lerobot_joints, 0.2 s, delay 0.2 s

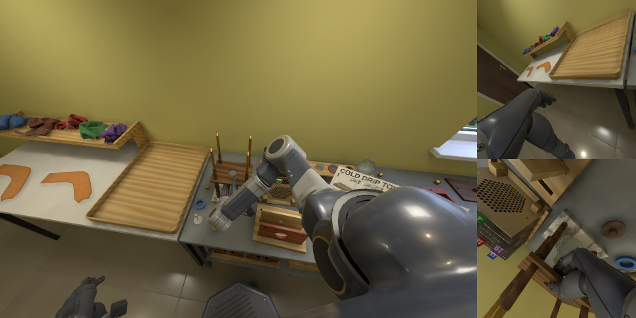R joints 18 70 -134 88 16 -93 -43, 517 -215 180, 84 -51 16, 10 -14 -98, 5, tips 15 37 125, 22 57 125, 5 56 125, -13 54 121, -28 53 109. L joints 69 -40 -16 133 22 -62 -48, 298 296 175, 12 4 -99, -95 -28 -13, 96, tips 15 12 123, 21 -106 124, 4 -106 125, -13 -107 122, -28 -104 102. Torso joints 681. Base. Head -26 46. Camera 106 -35 784, 63 -30 -72, -44 -90 0
{"right_j1.pos": 17.5, "right_j2.pos": 69.9, "right_j3.pos": -134.1, "right_j4.pos": 88.1, "right_j5.pos": 16.1, "right_j6.pos": -92.7, "right_j7.pos": -43.4, "right_grip.pos": 5, "right_thumb_x.pos": 15.4, "right_thumb_y.pos": 36.8, "right_thumb_z.pos": 125.0, "right_index_x.pos": 22.1, "right_index_y.pos": 57.2, "right_index_z.pos": 124.8, "right_middle_x.pos": 4.6, "right_middle_y.pos": 56.1, "right_middle_z.pos": 124.6, "right_ring_x.pos": -12.8, "right_ring_y.pos": 54.5, "right_ring_z.pos": 120.7, "right_little_x.pos": -27.7, "right_little_y.pos": 52.7, "right_little_z.pos": 109.0, "left_j1.pos": 69.4, "left_j2.pos": -40.0, "left_j3.pos": -16.0, "left_j4.pos": 133.2, "left_j5.pos": 21.5, "left_j6.pos": -61.8, "left_j7.pos": -48.2, "left_grip.pos": 100, "left_thumb_x.pos": 15.0, "left_thumb_y.pos": 12.0, "left_thumb_z.pos": 123.1, "left_index_x.pos": 21.1, "left_index_y.pos": -105.7, "left_index_z.pos": 124.2, "left_middle_x.pos": 4.0, "left_middle_y.pos": -106.2, "left_middle_z.pos": 125.3, "left_ring_x.pos": -12.5, "left_ring_y.pos": -106.9, "left_ring_z.pos": 121.6, "left_little_x.pos": -28.2, "left_little_y.pos": -104.4, "left_little_z.pos": 102.2, "t1.pos": 681.5, "forward.pos": 0.0, "left.pos": 0.0, "turn_left.pos": 0.0, "pan.pos": -25.8, "tilt.pos": 45.7}

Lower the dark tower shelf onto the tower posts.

{"right_j1.pos": 18.3, "right_j2.pos": 67.4, "right_j3.pos": -133.6, "right_j4.pos": 86.1, "right_j5.pos": 13.7, "right_j6.pos": -92.2, "right_j7.pos": -44.2, "right_grip.pos": 0, "right_thumb_x.pos": 17.7, "right_thumb_y.pos": 59.7, "right_thumb_z.pos": 116.0, "right_index_x.pos": 20.9, "right_index_y.pos": 46.8, "right_index_z.pos": 120.8, "right_middle_x.pos": 4.2, "right_middle_y.pos": 49.3, "right_middle_z.pos": 121.9, "right_ring_x.pos": -12.5, "right_ring_y.pos": 52.0, "right_ring_z.pos": 119.7, "right_little_x.pos": -27.3, "right_little_y.pos": 52.6, "right_little_z.pos": 108.7, "left_j1.pos": 69.4, "left_j2.pos": -40.0, "left_j3.pos": -16.0, "left_j4.pos": 133.2, "left_j5.pos": 21.5, "left_j6.pos": -61.8, "left_j7.pos": -48.2, "left_grip.pos": 100, "left_thumb_x.pos": 15.0, "left_thumb_y.pos": 12.0, "left_thumb_z.pos": 123.1, "left_index_x.pos": 21.1, "left_index_y.pos": -105.7, "left_index_z.pos": 124.2, "left_middle_x.pos": 4.0, "left_middle_y.pos": -106.2, "left_middle_z.pos": 125.3, "left_ring_x.pos": -12.6, "left_ring_y.pos": -106.9, "left_ring_z.pos": 121.5, "left_little_x.pos": -28.2, "left_little_y.pos": -104.4, "left_little_z.pos": 102.2, "t1.pos": 681.4, "forward.pos": 0.0, "left.pos": 0.0, "turn_left.pos": 0.0, "pan.pos": -25.7, "tilt.pos": 45.7}
